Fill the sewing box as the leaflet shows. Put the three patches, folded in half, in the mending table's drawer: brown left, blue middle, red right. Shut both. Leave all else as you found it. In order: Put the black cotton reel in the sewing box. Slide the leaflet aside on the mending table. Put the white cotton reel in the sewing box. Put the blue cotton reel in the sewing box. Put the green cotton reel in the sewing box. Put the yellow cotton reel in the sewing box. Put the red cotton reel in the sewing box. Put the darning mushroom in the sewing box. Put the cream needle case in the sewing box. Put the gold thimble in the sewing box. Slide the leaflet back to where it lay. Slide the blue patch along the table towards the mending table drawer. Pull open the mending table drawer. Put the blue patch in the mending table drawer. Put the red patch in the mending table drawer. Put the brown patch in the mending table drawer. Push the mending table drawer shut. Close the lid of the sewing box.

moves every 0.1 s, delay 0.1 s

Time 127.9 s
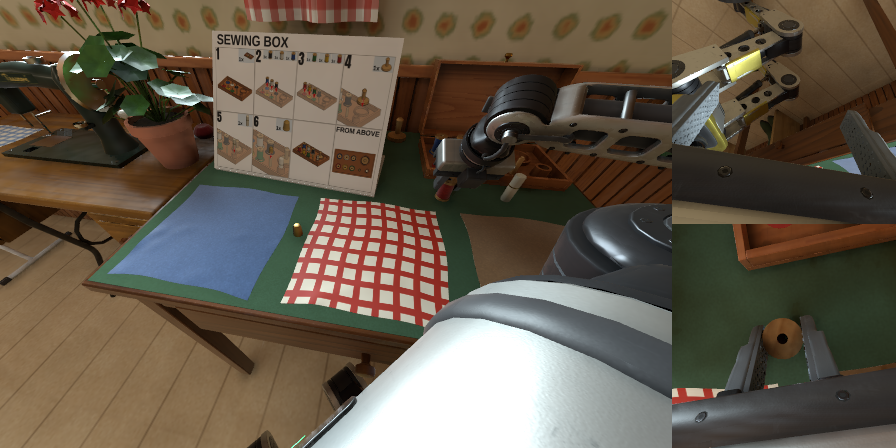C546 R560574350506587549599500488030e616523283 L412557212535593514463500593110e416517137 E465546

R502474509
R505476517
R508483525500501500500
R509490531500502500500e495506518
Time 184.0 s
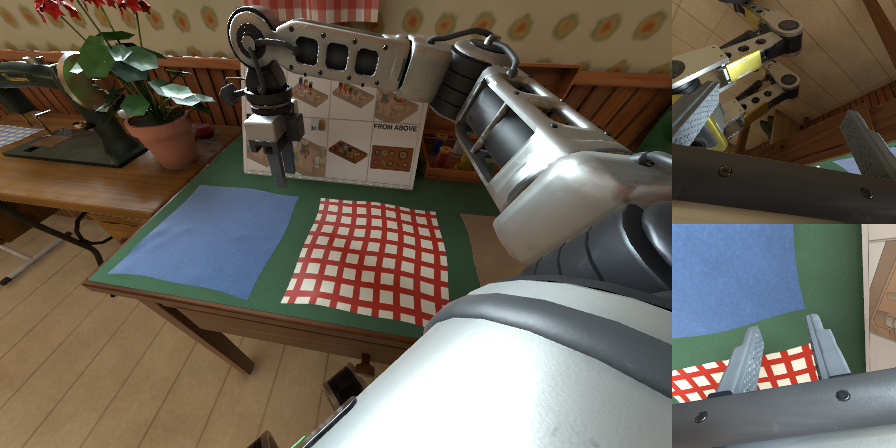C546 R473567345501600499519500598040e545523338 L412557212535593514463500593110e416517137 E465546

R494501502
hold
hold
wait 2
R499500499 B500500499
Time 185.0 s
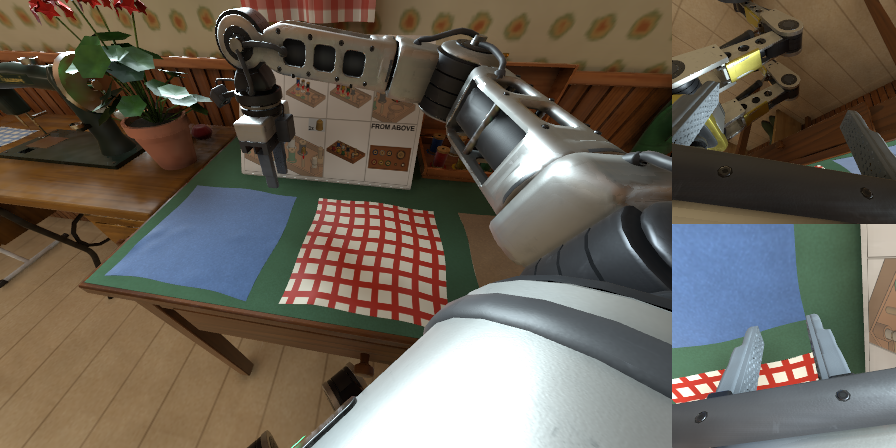C546 R470567345501600500518500598040e541523338 L412557213535593514463500593110e416517137 E465546

R495500499 L500500502500501500500 B500500490
R493500498500499500500 L500500502 B501500489
R492500497500498500500 L500500502 B501500487
R491500497500498500500 L499500502 B500500486
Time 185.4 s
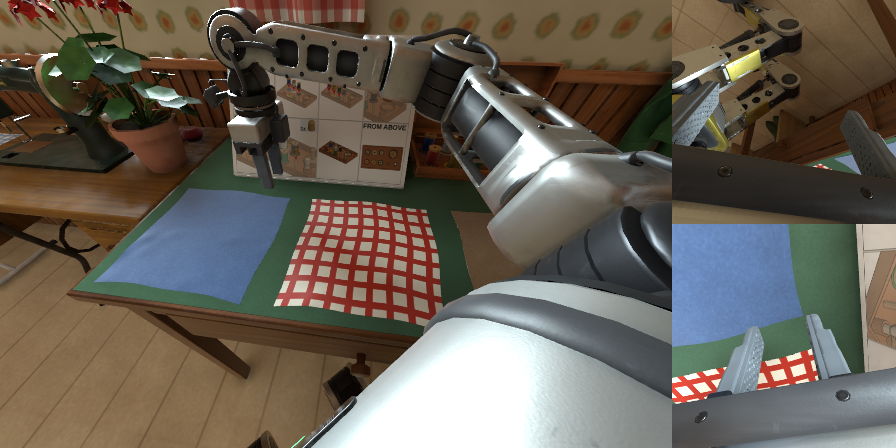C546 R467567344501600500516500599040e538523338 L412557214535593513464500593110e414517138 E465546

R490500496500498500500 L500500502500501500500 B500500485
R488500495500497500500 L500500502 B500500484
R487500495500497500500 L500500502 B501500482
R487500495500497500500 L500500502 B501500481
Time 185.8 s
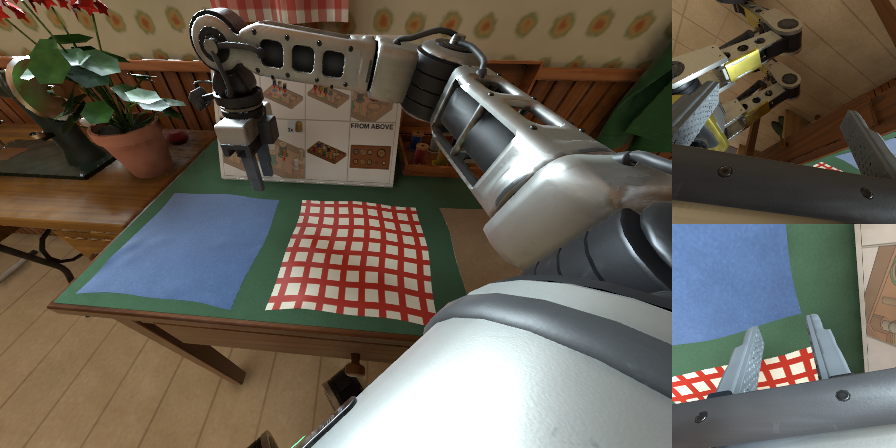C546 R463567342501600500513500599040e534523338 L412557215535593513465500594110e413517138 E465546

R486500495500496500500 L500500502500501500500 B501500480
R485500494500496501500 L500500502 B500500479
R484500493500496501500 B500500479
R484500492500496500500 L500500501 B500500478
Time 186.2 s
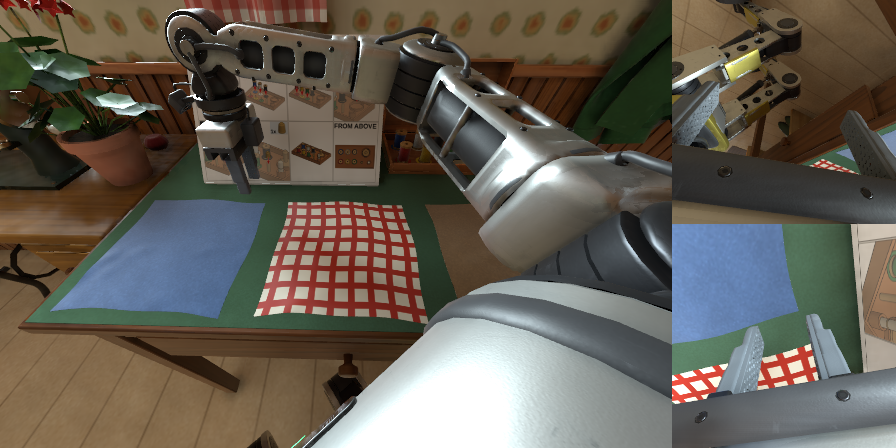C546 R457567340500600500507500600040e528522337 L412557216535593513466500594110e412518139 E465546

R483500491500496500500 B501500477
R483500491500496500500 L499500501 B501500476
R482500491500495500500 L500500501 B501500476
R482500490500495500500 L500500501 B501500476
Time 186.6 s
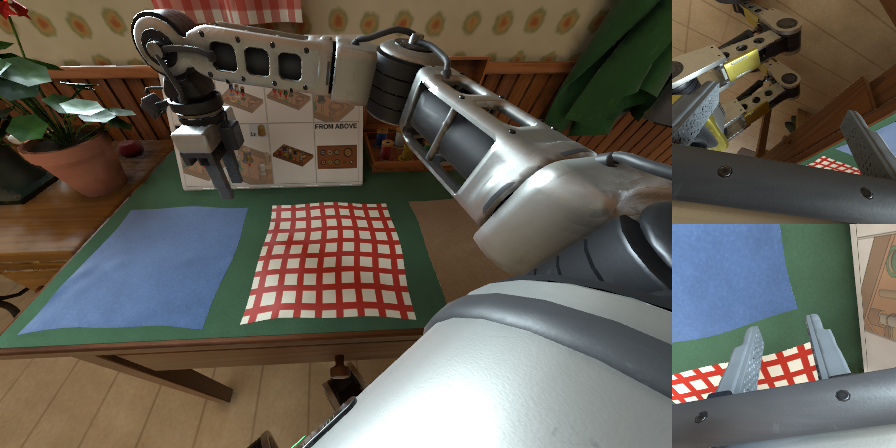C546 R448567335501600500499500600040e519522334 L412557216535593513466500594110e411518140 E465546

R482500490500495500500 B501500476
R482500490500495500500 B500500476
R482500489500496500500 B500500476
R482499488500496501500 B500500476
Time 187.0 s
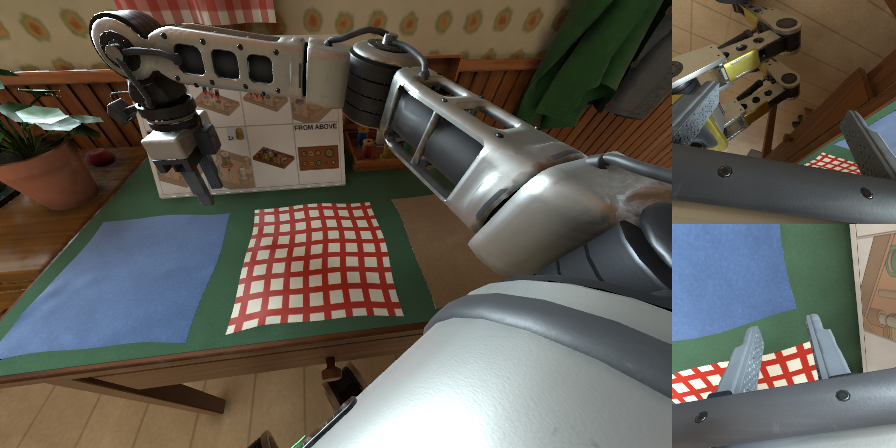C546 R440567331501600499492501600040e511522330 L412557216535593513466500594110e411518140 E465546

R482500489500495501500 B501500477
R483500489500495500500 B501500477
R483500488500495500500 B501500477
R484500488501495500500 L500500499 B500500478
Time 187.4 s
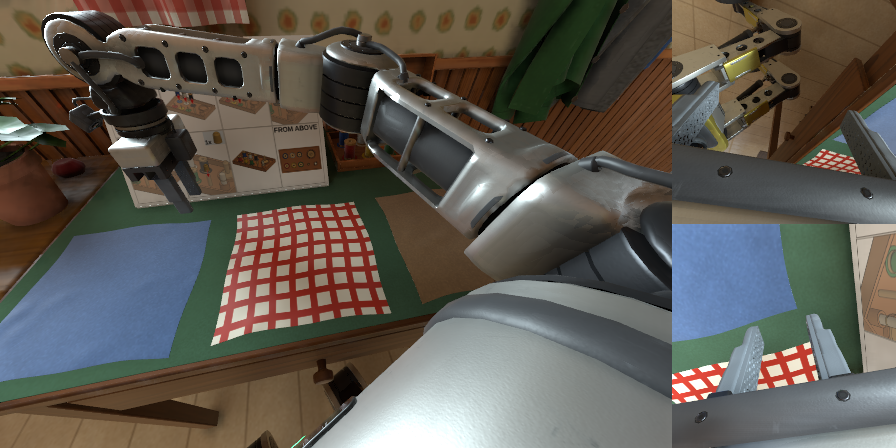C546 R433567325501600499485501599040e504522326 L412557216535593513466500594110e411518140 E465546

R484500488501496500500 B500500479
R485500487500496500500 L500500499 B501500480
R486500488500496500500 L500500499 B501500480
R486500489500496501500 B501500481
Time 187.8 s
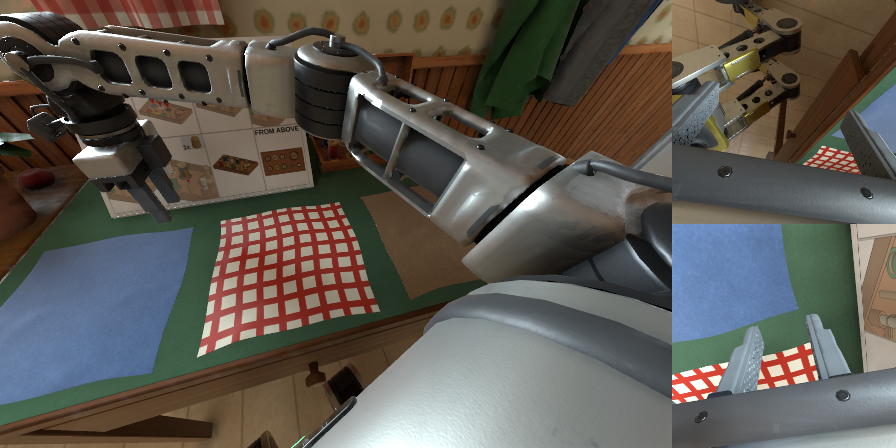C546 R427567320501600500479500598040e498521322 L412557216535593513466500594110e412518139 E465546

R487500489500496501500 L501500498 B500500483
R488500489500496500500 L500500498500499500500 B500500484
R489500489500496500500 L500500498 B500500485
R490500490500497500500 L500500498 B501500487
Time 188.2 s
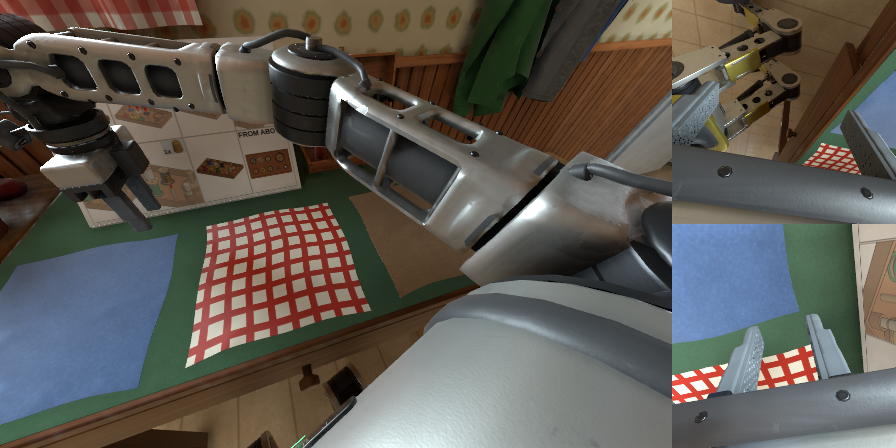C546 R421567315501600500473500596040e492521316 L412557215535593513465500594110e412518139 E465546

R490500491500497500500 L500500498 B501500488
R491500491500497500500 L500500498500499500500 B500500489
R493500492500498500500 L500500498 B500500491
R494500493500498500500 L501500498 B500500493
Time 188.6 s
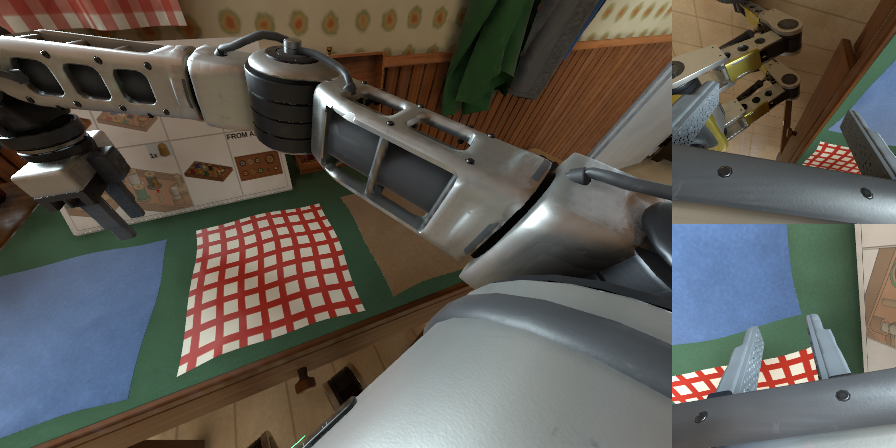C546 R417567311501600500469500595040e488521312 L412557214535593513464500593110e413517139 E465546

R494500495 L500500498 B500500494
R495500496500499500500 L500500498500499500500 B500500495
R496500496500499500500 L500500498
R497500497500499500500 L501500498
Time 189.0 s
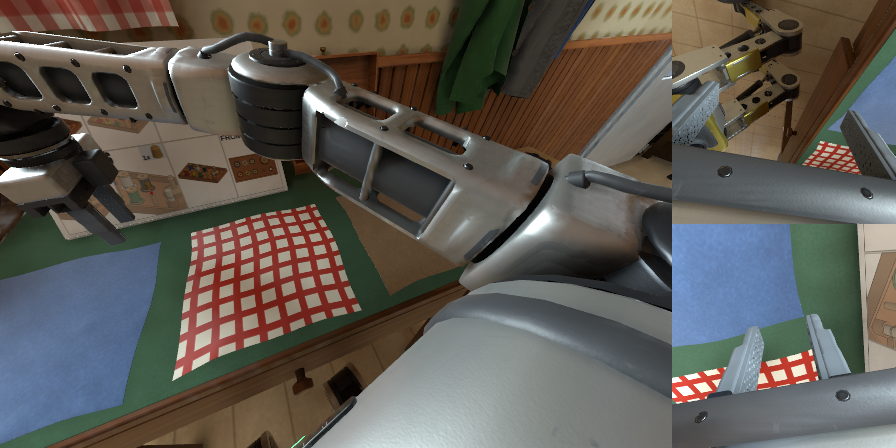C546 R415567309501600500467501594040e486521310 L412557213535593514463500593110e415517138 E465546

R498500497 L501500497500499500500
R498500498
hold
R499500500500499500500 L499500499
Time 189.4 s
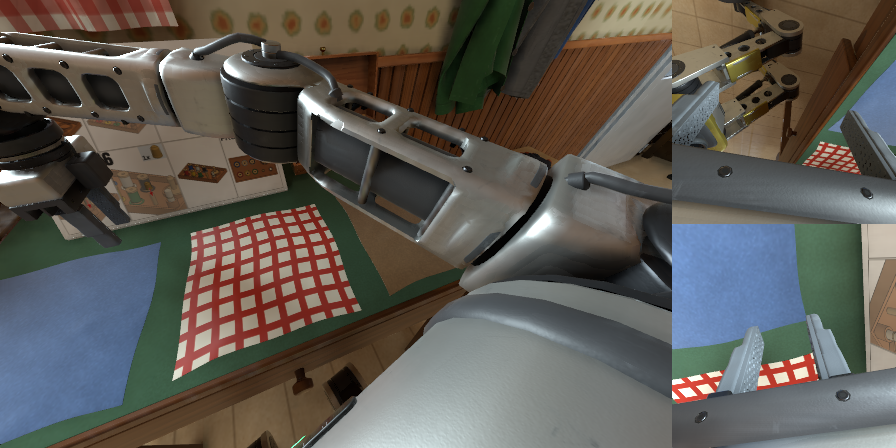C546 R414567308501600500466501594040e485521308 L412557212535593514463500593110e416517137 E465546

hold
L500500500
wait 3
E509501
E532504
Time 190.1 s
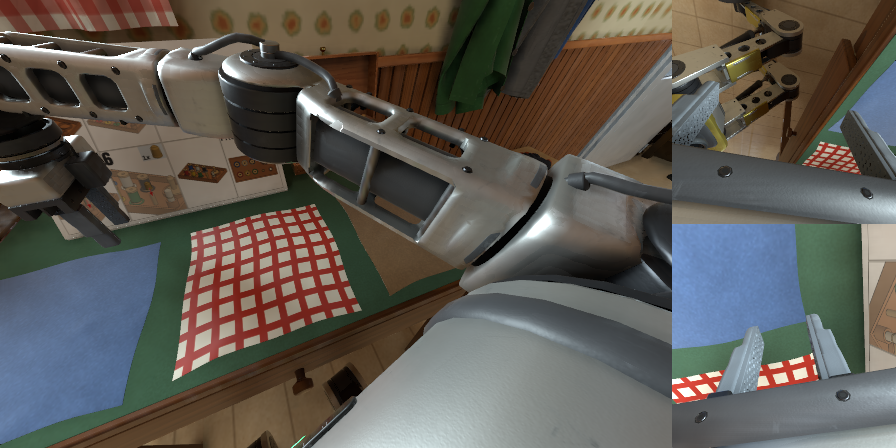C546 R414567308501600500465501594040e485521308 L412557212535593514463500593110e416517137 E465546

E565509
E596513
E616516
E619517
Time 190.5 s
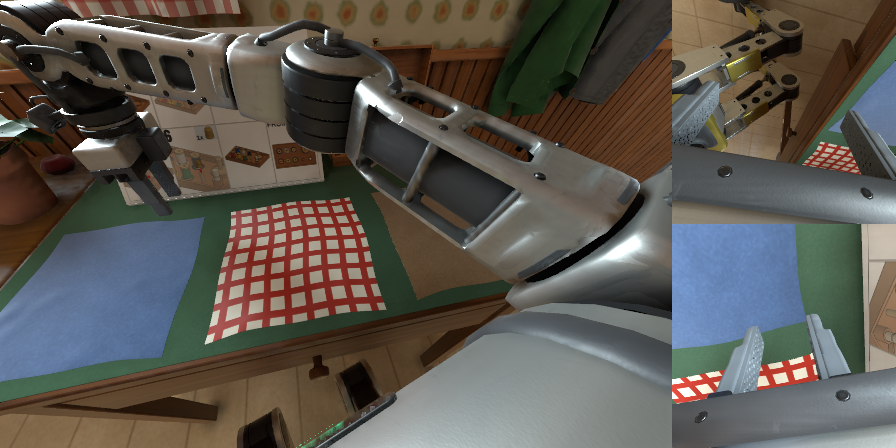C548 R434567326501600500487501599040e503520310 L410556233537593506484500599110e397516159 E478548

E605515
E574510
hold
hold
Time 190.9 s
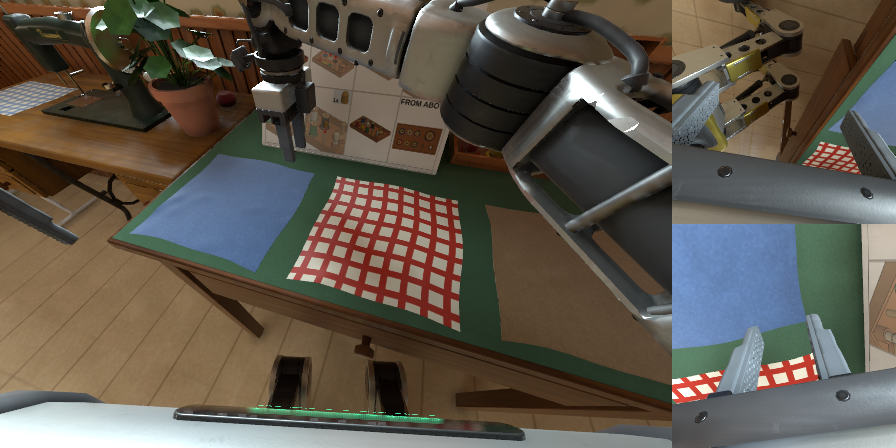C552 R484565347501600499533501594040e539519301 L421555274536593489530500595110e376515214 E505552

hold
hold
hold
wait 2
L501500505500500501500
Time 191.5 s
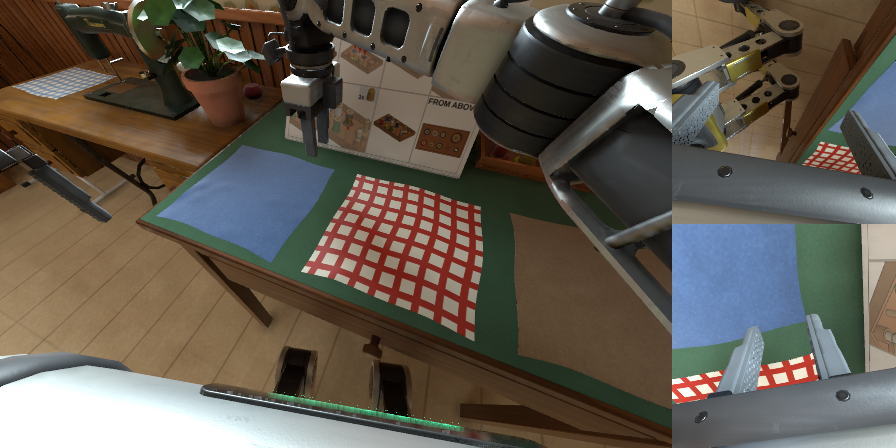C552 R491565348501600499539501592040e543519299 L424555279535593487536500593110e376515221 E508552

L502501511501501502491
R500501500 L504502520502501503500
R500501500 L506502528502500504491
R500502501 L507501535502500505500
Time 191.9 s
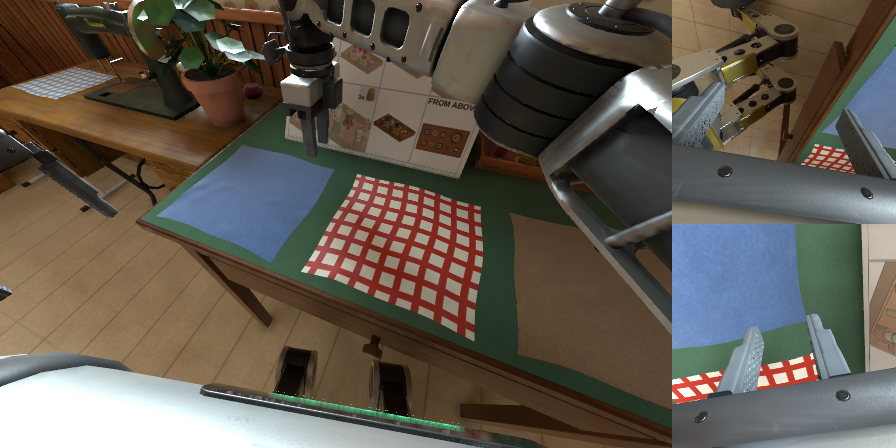C552 R491565348501600499539500592040e543519299 L425555284532594487537500593101e374516228 E508552

R500503501 L508501539503501506491
R500503500 L509502541503501507500
R500502500 L509503541503501507491
R500502500 L508503541503500506500
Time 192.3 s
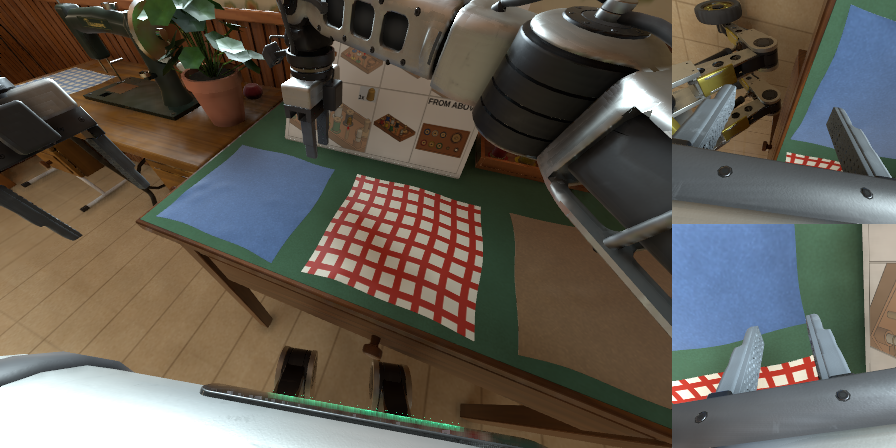C552 R491566348501600499539500592040e543520299 L429556302522597491538500593074e374529259 E508552

R500502499 L507502541503500506491
R500502499 L507503541503501507500e521512545
R500502500 L508504542503501507493e519501536
R500502500 L509505541503501506500e519494532
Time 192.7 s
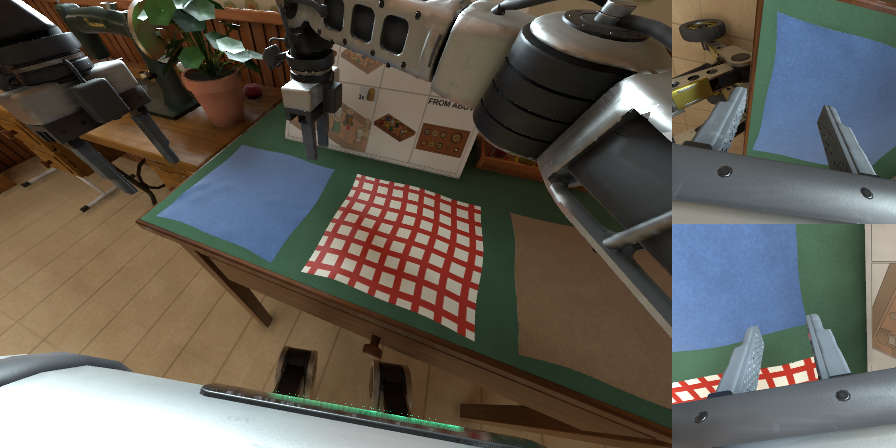C552 R491567348501600499539500592040e543520299 L431557318514599494539501592065e380536275 E508552

R500503500 L511508540503501505495e517493526
R501505500 L512511539503500504500e518492525
R501505500 L513514538502500503496e518492522
R500505500 L513515538502500502500e519492521
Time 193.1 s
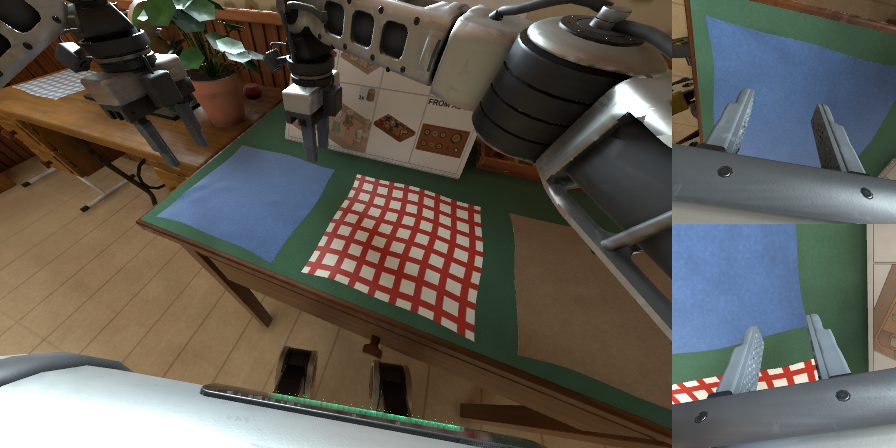C552 R491568348501600499539501592040e544521299 L437560338506600497539501592049e391532291 E508552

R500504500 L513515537502500502495e521493521
R500506499 L513516537502500503500e524497522
R500505500 L513516537502500502497
R499503500 L511514533502500502500
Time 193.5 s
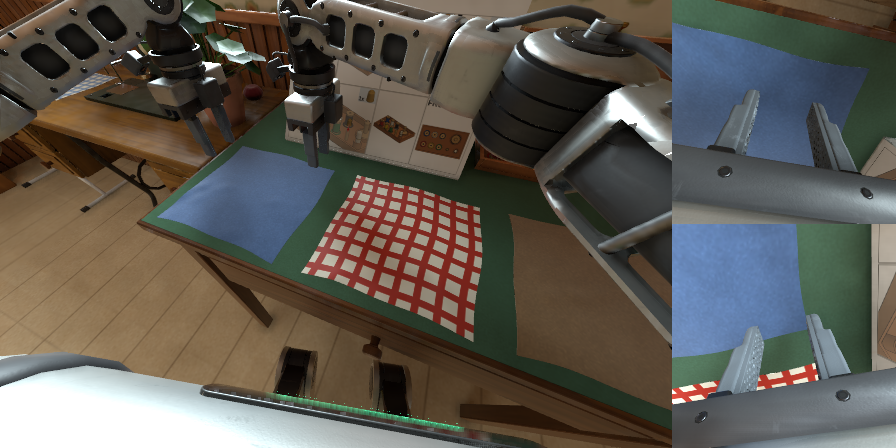C552 R491571347501600499539500592040e544522299 L442567352502600498539501592044e399531298 E508552

R499503500 L508512528
L505509520501501501500
R500502500 L503506512
L501502506
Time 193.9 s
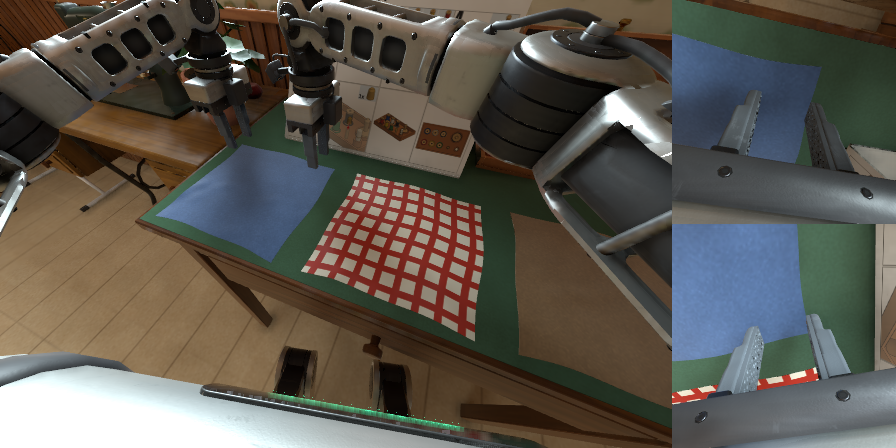C552 R491572347501600499539501592040e544523299 L446572364500600499539501592041e408531305 E508552

L500501502501500500503
L499500500
L499500499500500500496
hold
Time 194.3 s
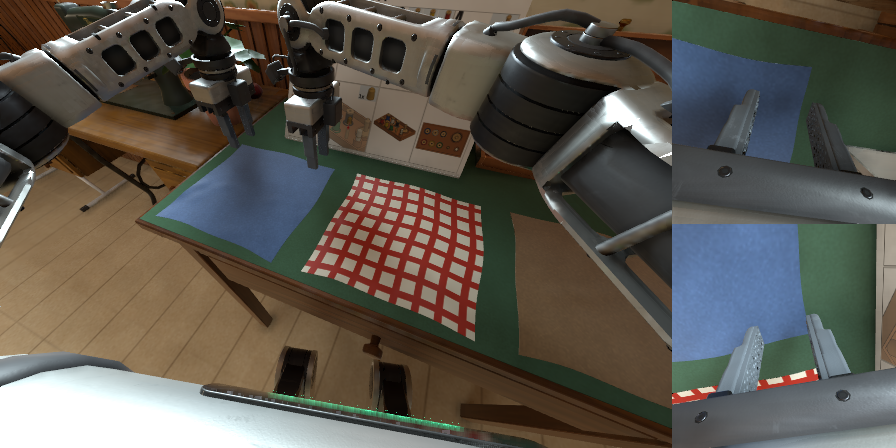C552 R491572347501600499539501592040e544523299 L447572366500600500540500592044e409532306 E508552

L500500500
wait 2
R500501500 L500501500
R500502500 L500502500
R500505500 L499505500
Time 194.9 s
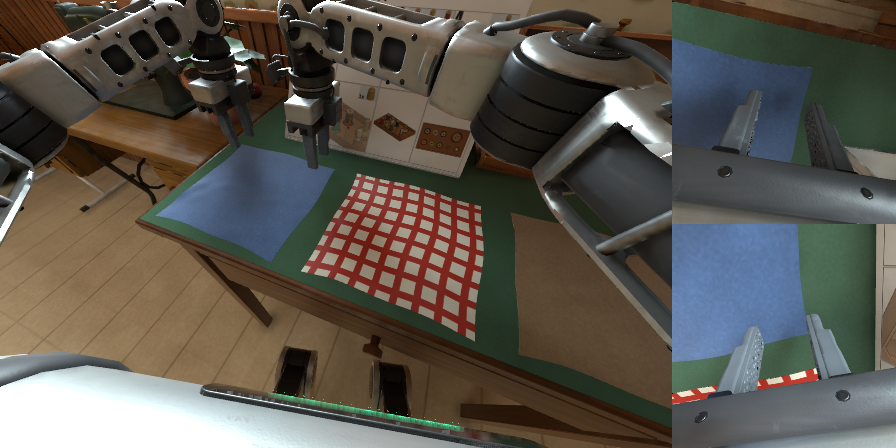C552 R491573347501600499539501592040e544523300 L447573366500600500540500592040e409532306 E508552

R500507500 L499507500
R500509500 L500508500
R500510500 L500509500
R500510501 L500510500
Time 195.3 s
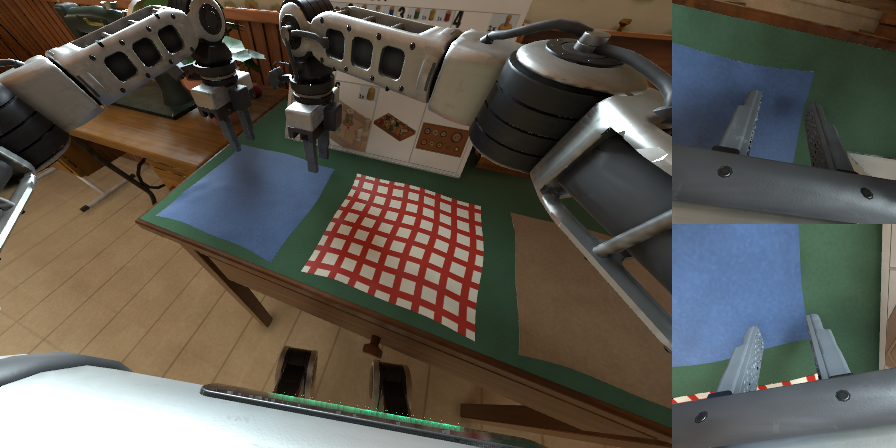C552 R491575347500600499539501592040e544524300 L446575366500600500540500592040e409533305 E508552

R500509501 L500509500
R499509500 L500508500
R500508500 L500507500
R500505500 L500506500
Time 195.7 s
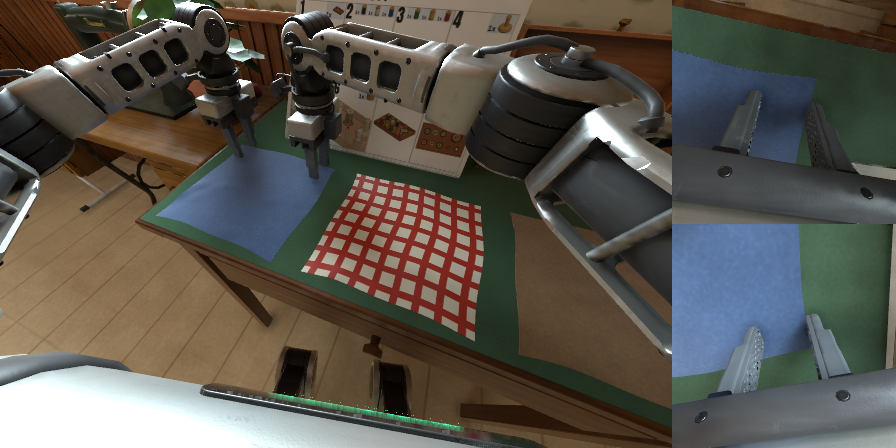C552 R491580348501600499539500592040e544527300 L446580366500600500540500592040e409535305 E508552

R500505500 L500505500
hold
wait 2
R499505498499500500490 L499505498500500500490
R498505496499500500490 L498505496500500500490
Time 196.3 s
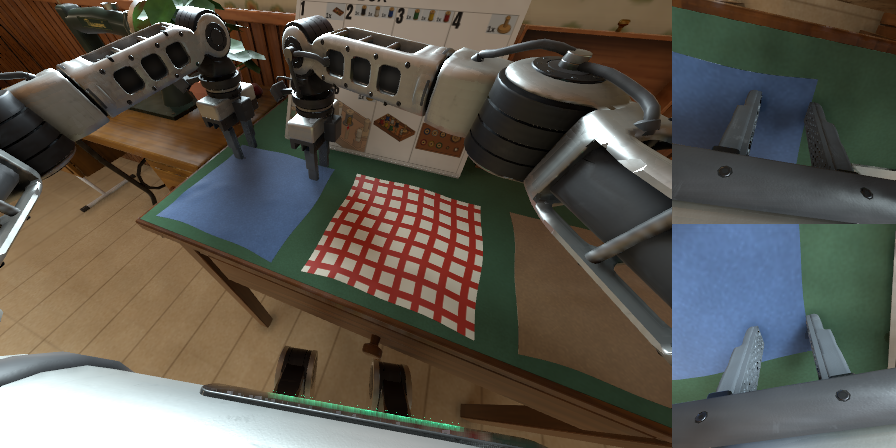C552 R491580348500600500539500592040e544527300 L446580366500600500540500592040e409535305 E508552

R498505494500500500490 L498505495500500500490
R497505492499500500490 L497506494500500500490
R497505492499500499490 L497506495500500500490
R497505492499499499490 L497506494499500500490
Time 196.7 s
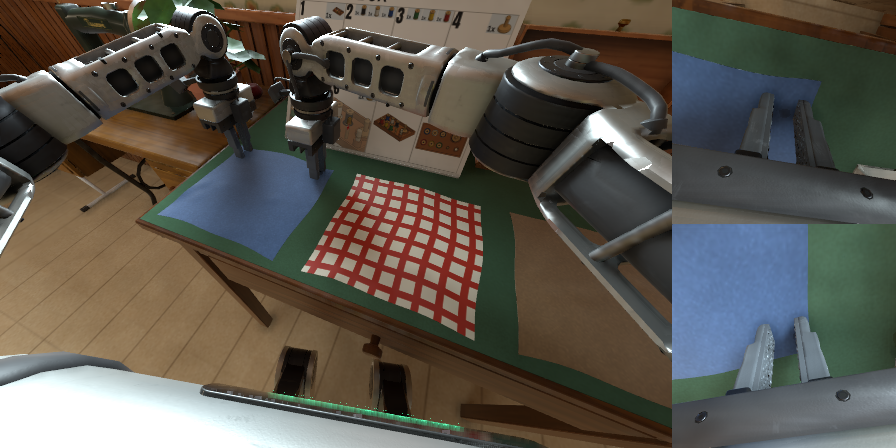C552 R490580346500600500539500592020e545527300 L445580364500600501540499592019e406535304 E508552

R497505493499499500493 L497506495499500500494
R497505493498500500495 L497506494
L497505496
R499505497
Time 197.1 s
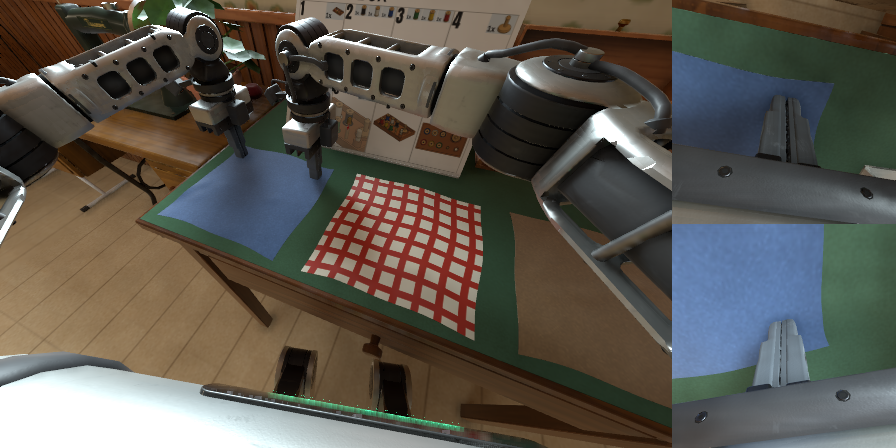C552 R489580344500600500539500592000e546527300 L445580362500600501540499592000e404536303 E508552

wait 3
R499504497 L498504498
R499503497 L498503498
R499500497 L498500498
R499496496 L498497498
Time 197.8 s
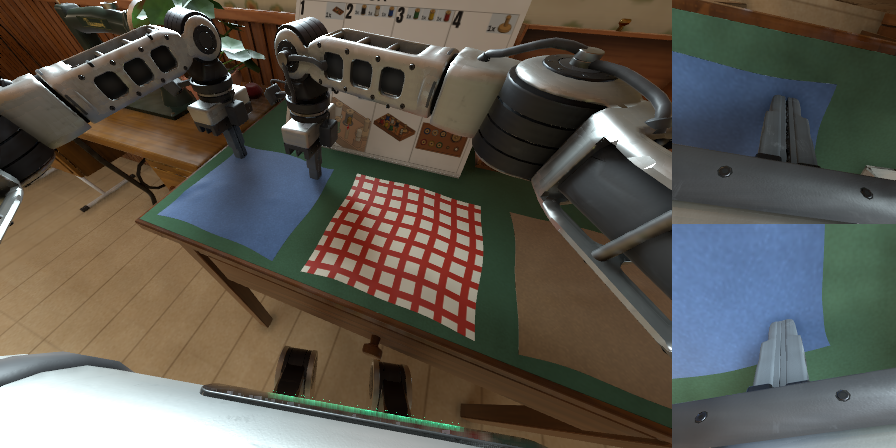C552 R489580344501600500539500592000e546526300 L444580362500600501540499592001e404536302 E508552

R498492496 L498493497
R498490497 L499490496500500500495
R498490497 L499489496
R499491497 L498490497
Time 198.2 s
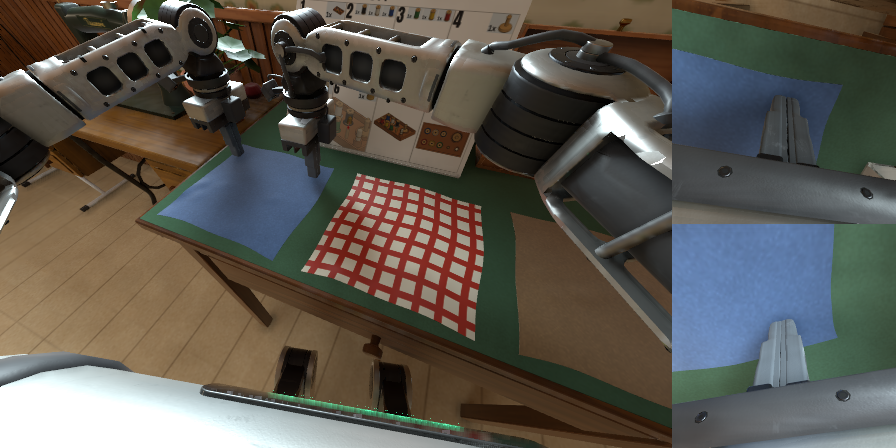C552 R488577342501600499539501592000e546525300 L444577360500600500540500592000e403535302 E508552

R500492497 L498491497
R499493497 L499493497
R499495498 L500495498
R499497498 L500497499
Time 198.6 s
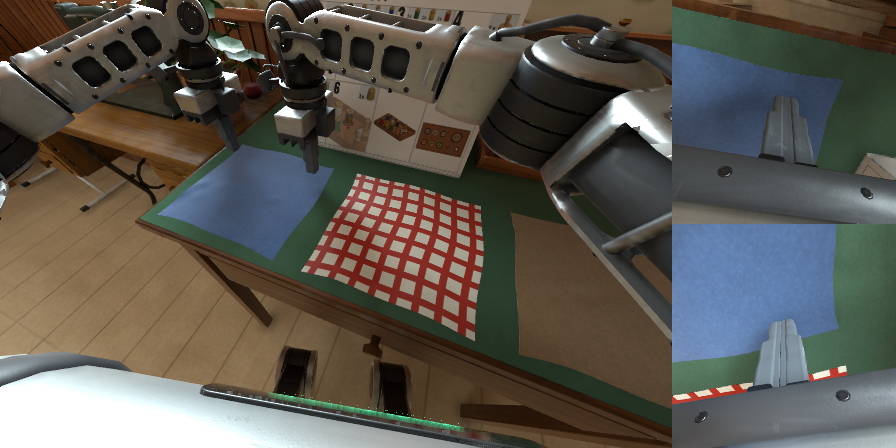C552 R488573341501600499539501592000e547523300 L443573359500600500540500592000e402533301 E508552

hold
hold
hold
R499500498500500500509 L499500497500500500514
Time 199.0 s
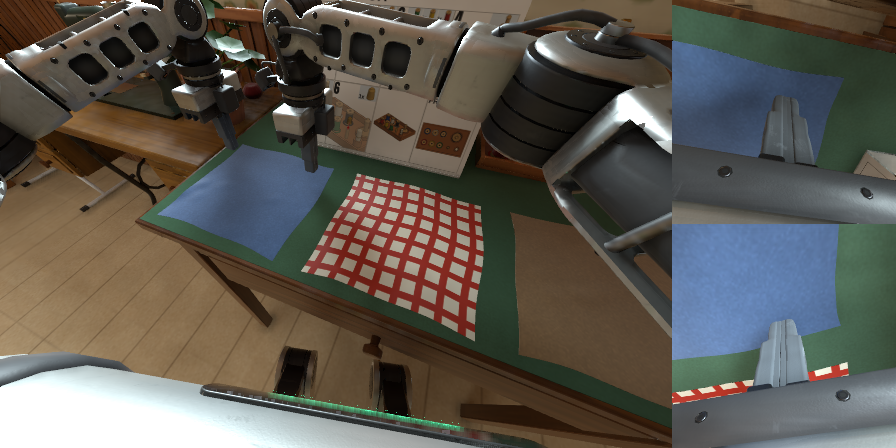C552 R488572340501600499539501592000e547523300 L443572359500600500540500592000e402533301 E508552

R498500494500500500528 L497501494500500500528e494496496
R495501489 L495501489e490497493
R493502485500500500528 L493501485500500500528
R492502481 L491503480
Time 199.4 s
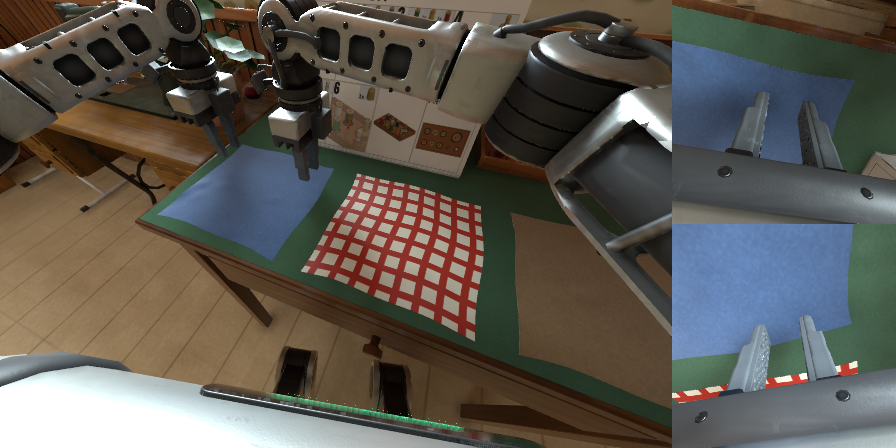C552 R486572336501600499539501592056e548522300 L441572354500600500540500592056e398532298 E508552

R491501478500500500526 L491502478500500500526
R491503477 L491503478
R491505479500500500508 L490504479500500500508
R494509485 L492509485
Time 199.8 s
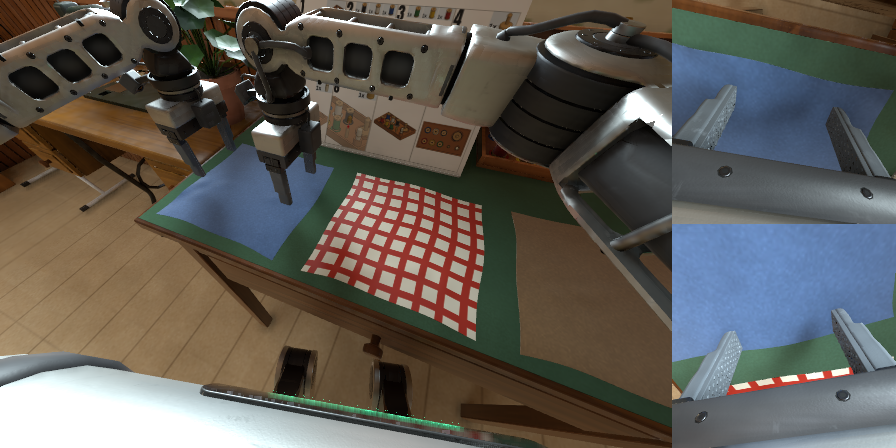C552 R482573327501600499539501592090e549523300 L437573346500600501540500592090e393533293 E508552

R496512491 L495513491
R498513496 L498514497499500500500
R499512498 L499513499
R500509500 L500510500
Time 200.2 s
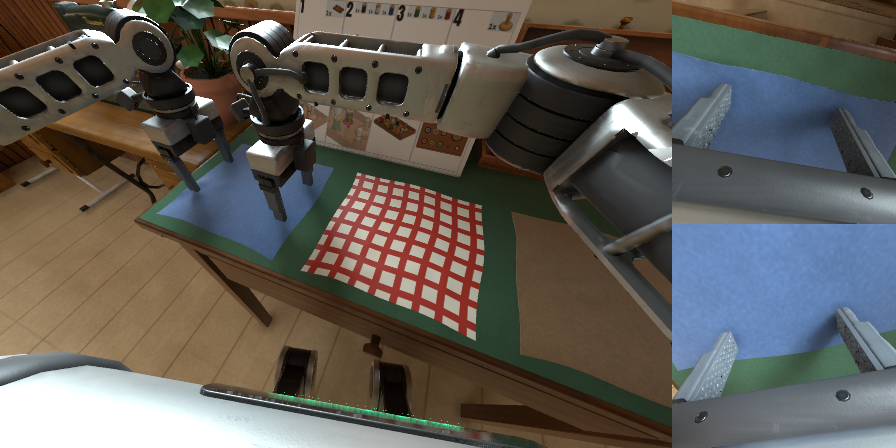C552 R481578324501600499539501592090e549525300 L435578342500600500539500592090e389534288 E508552

R500505501 L500505500
R500504501 L500506500
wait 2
R500504501499500500490 L500506500500500500490
hold
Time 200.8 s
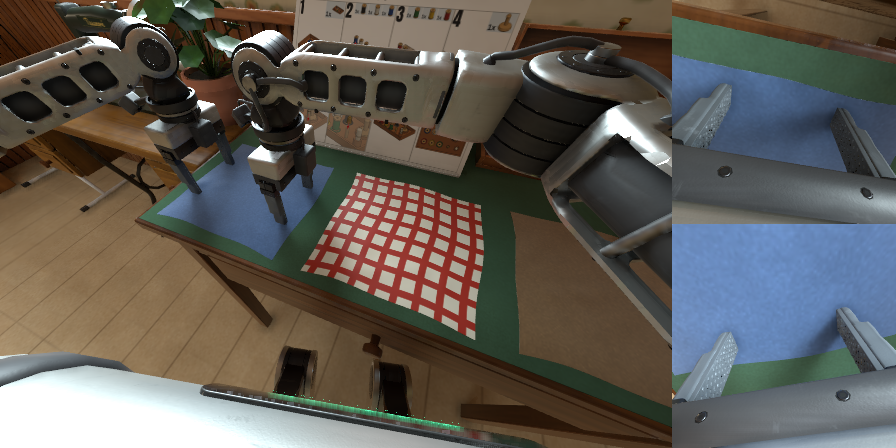C552 R481579324501600500539500592090e548526301 L435579342500600500539500592090e389535289 E508552

hold
hold
R500504500499500500490 L500506500500500500490
hold
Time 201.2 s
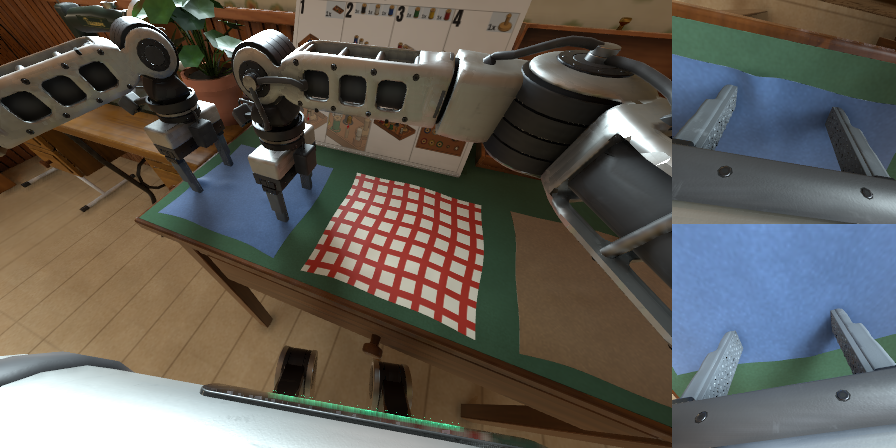C552 R481579324500600500539500592071e549526301 L435579342499600500539500592072e389535289 E508552

R500504499499500500497 L500506501500500500497
hold
R500504500499499500490 L500506501500500500490
hold
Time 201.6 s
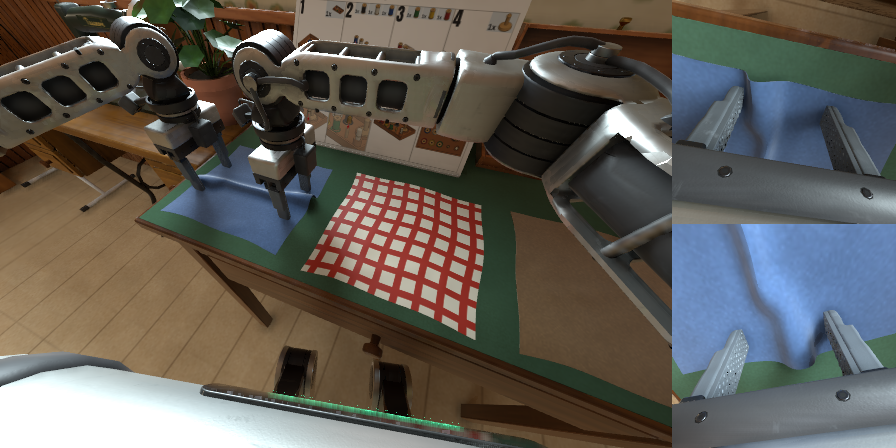C552 R481579324500600500539500592069e549526301 L435579342499600500539500592070e389535289 E508552

L500506500500500500497
hold
hold
hold
R500504500499500500490 L501506501500500500490
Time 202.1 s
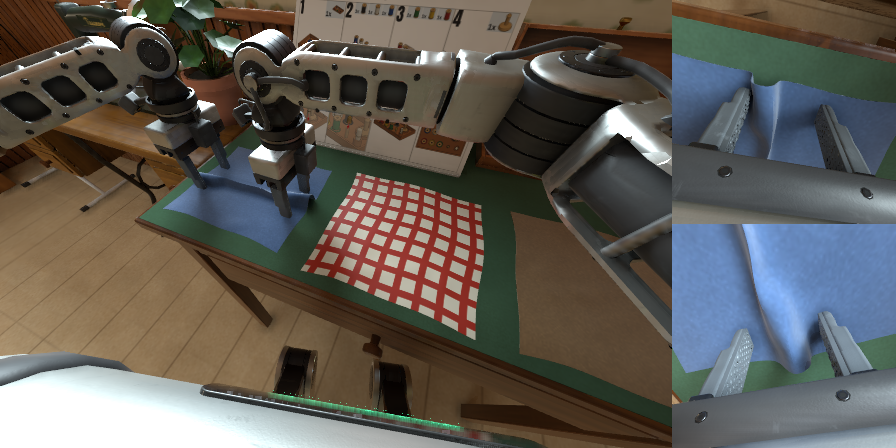C552 R481579324500600500539500592060e549526301 L435579342499600500539500592059e389535288 E508552

R500504500499500500490
R500504499499500500496 L500506501500500500497
hold
hold
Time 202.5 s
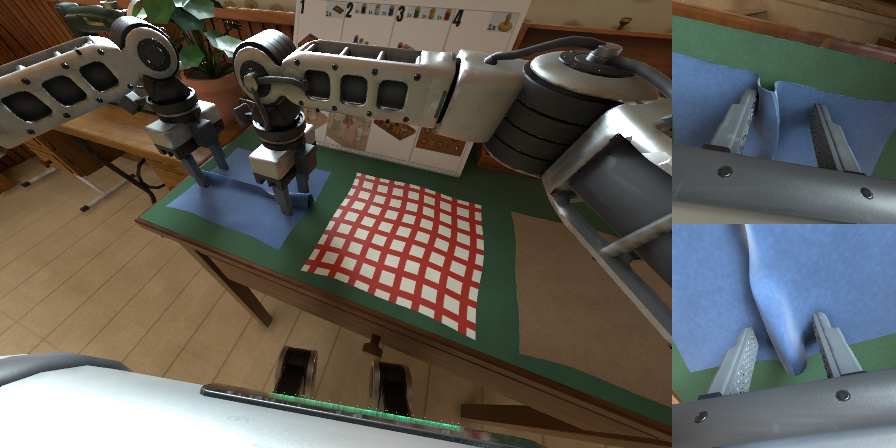C552 R481579324500600500539500592051e549526301 L435579342499600500539500592049e389535289 E508552

R500504500
R500504500499500499490 L500506500500500500490
R500504500499500499490 L500506500500500500490
R500504499499500500496 L500506501500500500495
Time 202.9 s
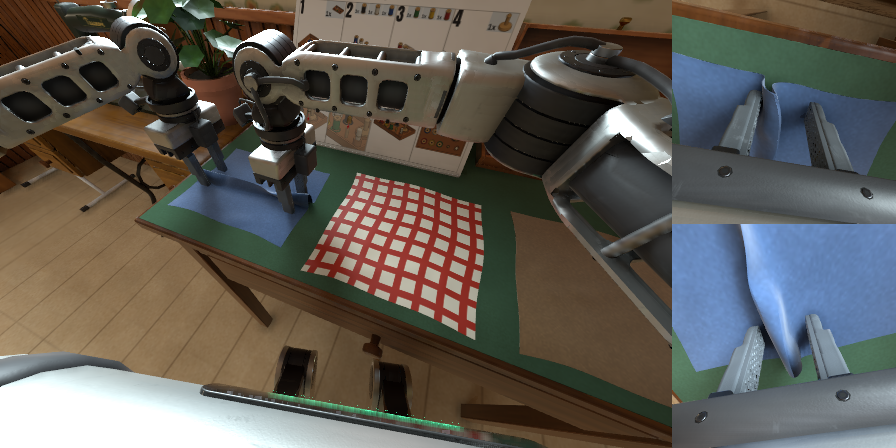C552 R481579324500600500539500592039e549526301 L435579342499600500539500592040e389535289 E508552

hold
R500504500
hold
R500504500499499500490 L500506501500500500490
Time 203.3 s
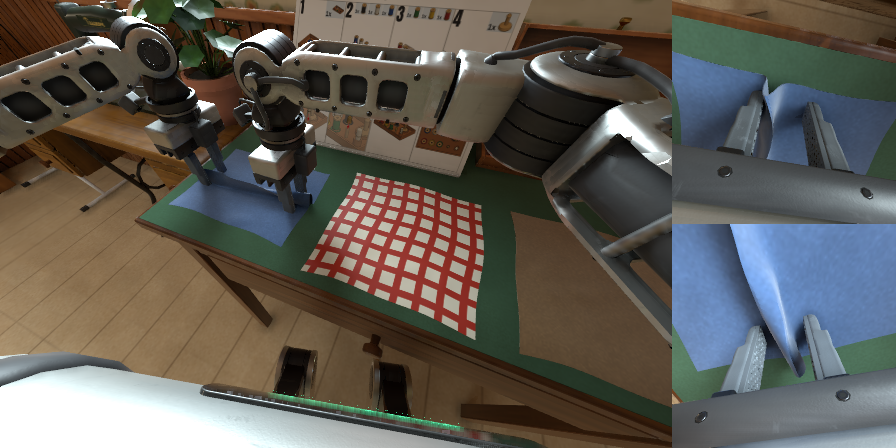C552 R481579324500600500539500592035e549526301 L435579342499600500539500592036e389535289 E508552

L500506501500500500490
R500504500500500500497 L500506501500500500496
hold
R500504500499500499500
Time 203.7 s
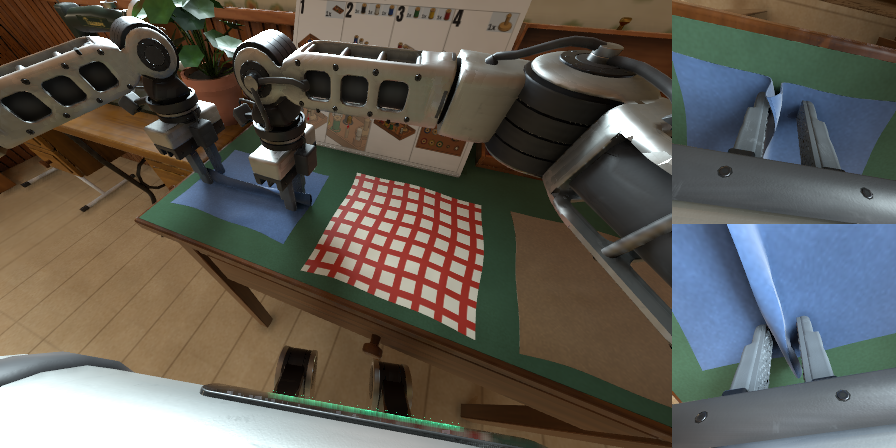C552 R481579324500600500539500592024e549526301 L435579342499600500539500592024e389535289 E508552

hold
R500504500499500500490 L500506500500500500490
R500504500499500500490 L500506500500500500490
R500504500500500500496 L500506501500500500495
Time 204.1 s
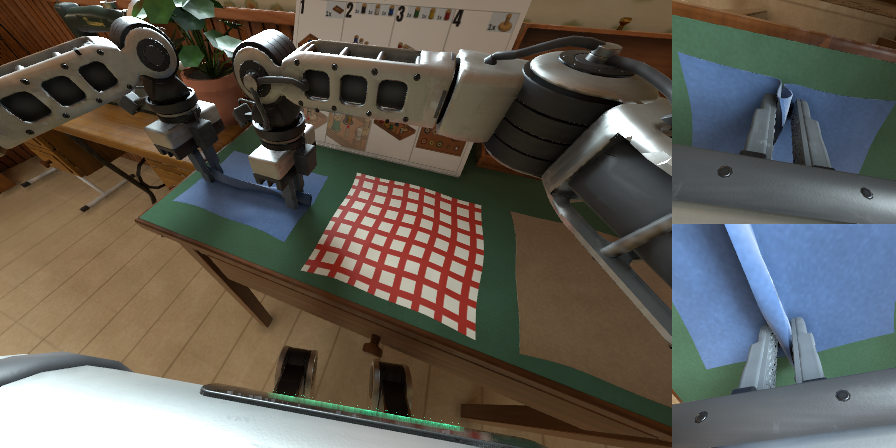C552 R481579324500600499539501592014e549526301 L435579342500600500539500592015e389535288 E508552

hold
R500504500499500500494 L500506501500500500494
R500504500499500499494 L500506501500500500494
hold
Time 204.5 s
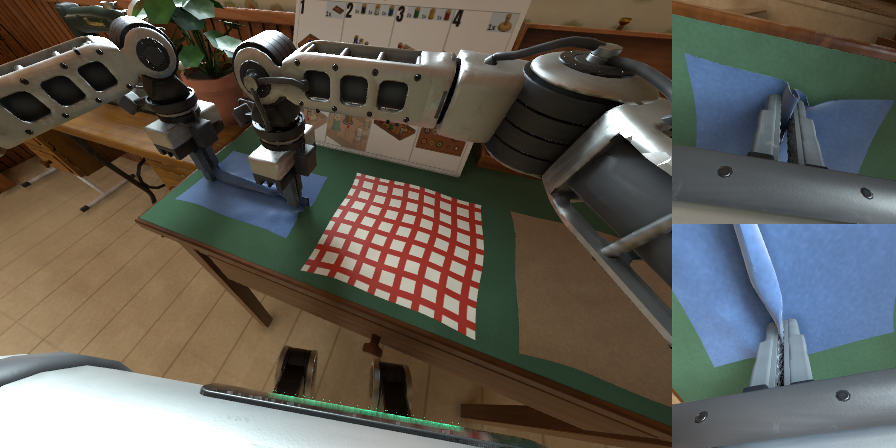C552 R481579324500600499539501592003e549526301 L436579342500600501539499592008e389535289 E508552

hold
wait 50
R500501501 L500503501e500495500
R500498501 L500499501e501495501
R500490501 L500491501e501497501
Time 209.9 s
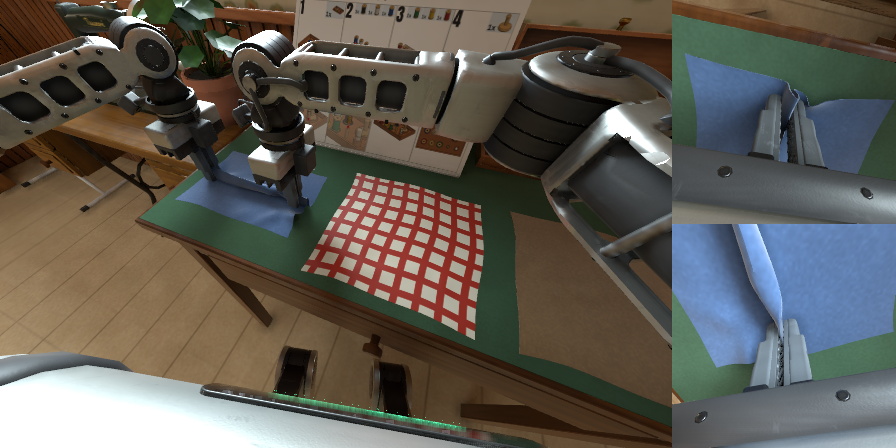C552 R481580324501600499539500592003e548526301 L436579342500600500539500592007e389535288 E508552

R500482500 L500484500e501494502
R501475500 L501477500500500500495
R502473501 L500472501
R502471504 L501472504
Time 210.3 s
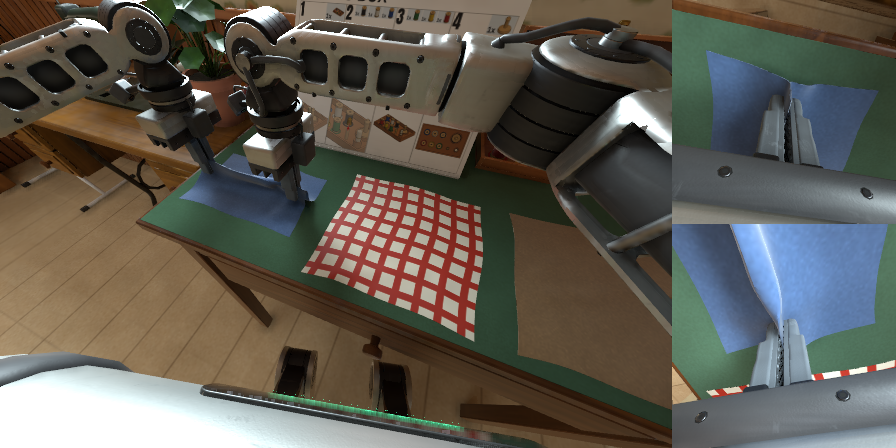C552 R481571324501600499539500592003e548521300 L436571342500600500539500592002e390531289 E508552

R501472505 L502473506
R501472506 L502472506
R502472507e497493498 L501472506e507482506
R502475507e497487497 L502475506e507478505
